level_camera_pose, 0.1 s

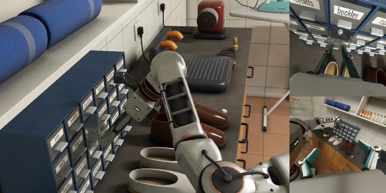R 672 319 1104, -92 26 -30, -38 -43 82, 144. L -125 569 911, -62 76 18, 28 0 96, 35. Camera 749, -3 45 89, 100 6 0
R668580526408526470462457582144 L469642478438576518528500596035

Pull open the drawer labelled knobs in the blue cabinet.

L478642475438577518528500596026
